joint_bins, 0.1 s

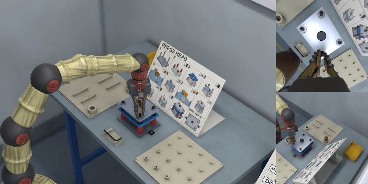R joints 17 10 21 80 0 69 -62, 598 -167 130, 0 0 -100, 71 -71 0, 10. Torso joints 49. Base. Camera -514 -1050 1470, 59 47 -65, 62 -79 -1

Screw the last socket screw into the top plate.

128 128 128 128 128 128 172 13 128 128 128 128
